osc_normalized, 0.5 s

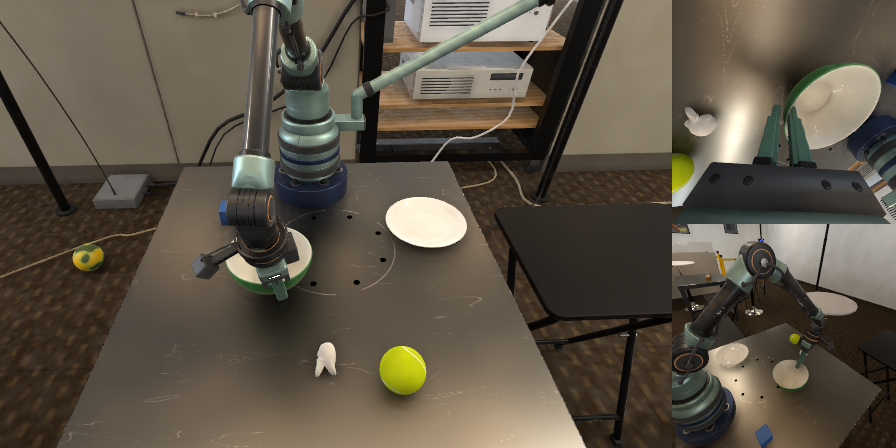R 380 -49 60, -31 4 -95, -91 -31 28, 10. Camera 831 25 570, -77 3 -64, 4 100 0

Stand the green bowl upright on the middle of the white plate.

[-0.146, 0.576, 0.156, 0.004, 0.001, 0.405, 1.00]
